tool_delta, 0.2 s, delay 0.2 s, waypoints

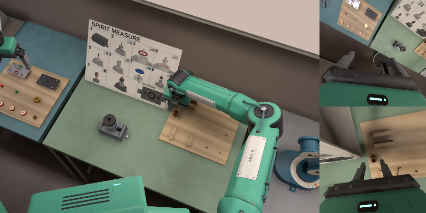R 72 1252 628, -1 100 0, 93 0 -37, 45. L -488 893 602, 1 100 1, 100 -1 -6, 110. Base. Camera 1326, 0 89 45, 100 0 0

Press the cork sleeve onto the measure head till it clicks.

R497504534500500501494 L500500500501499500500 B500500500
